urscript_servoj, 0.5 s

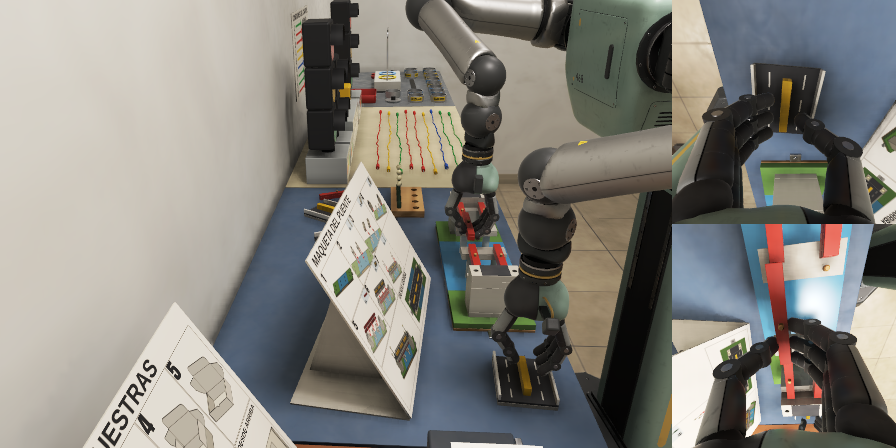R joints 101 3 -110 116 -69 0 29, 359 30 122, 2 -1 -100, -99 13 -2, 8, tips 0 -14 145, 23 12 146, 0 12 146, -23 13 146. L joints 92 78 -117 126 -69 -14 -55, 347 376 60, 0 0 -100, 98 -19 0, 24, tips 0 22 145, 23 -20 146, 0 -20 147, -23 -20 146. Torso joints 719. Base. Camera 651 1081 636, -1 -90 -43, -100 3 -3
servoj([1.7585, 0.0513, -1.9203, 2.0318, -1.1968, 0.0016, 0.5084]) # right
rq_move(238) # right
set_thumb([0.000, -0.014, 0.145]) # right
set_index([0.023, 0.012, 0.146]) # right
set_middle([0.000, 0.012, 0.146]) # right
set_ring([-0.023, 0.013, 0.146]) # right
servoj([1.6040, 1.3646, -2.0356, 2.2059, -1.2109, -0.2486, -0.9681]) # left
rq_move(207) # left
set_thumb([0.000, 0.022, 0.145]) # left
set_index([0.023, -0.020, 0.146]) # left
set_middle([0.000, -0.020, 0.147]) # left
set_ring([-0.023, -0.020, 0.146]) # left
set_torso([0.719])
set_base([0.000, 0.000, 0.0000])

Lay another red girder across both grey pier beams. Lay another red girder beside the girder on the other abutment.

servoj([1.7547, 0.0532, -1.9241, 2.0313, -1.1938, -0.0041, 0.5051]) # right
rq_move(255) # right
set_thumb([0.000, 0.000, 0.138]) # right
set_index([0.023, 0.003, 0.142]) # right
set_middle([0.000, 0.002, 0.141]) # right
set_ring([-0.023, 0.004, 0.143]) # right
set_index([0.023, -0.019, 0.146]) # left
set_base([0.000, 0.000, 0.0001])
